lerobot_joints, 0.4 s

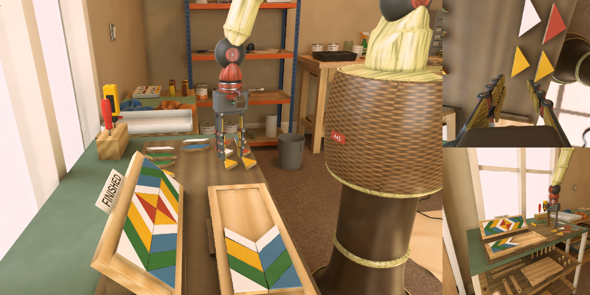R joints 11 23 45 93 2 19 78, 511 -86 78, 0 1 -100, -100 1 0, 45. Torso joints 373. Base. Camera 837 759 445, -31 -88 -37, -94 34 -1
{"j1.pos": 10.6, "j2.pos": 23.1, "j3.pos": 45.0, "j4.pos": 93.0, "j5.pos": 1.9, "j6.pos": 18.8, "j7.pos": 78.0, "grip.pos": 34, "t1.pos": 373.2, "forward.pos": 0.0, "left.pos": 0.0, "turn_left.pos": 0.0}

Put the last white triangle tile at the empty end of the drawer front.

{"j1.pos": 22.2, "j2.pos": 23.7, "j3.pos": 45.2, "j4.pos": 92.7, "j5.pos": 0.4, "j6.pos": 18.2, "j7.pos": 77.4, "grip.pos": 34, "t1.pos": 373.2, "forward.pos": 0.1, "left.pos": 0.1, "turn_left.pos": 0.0}
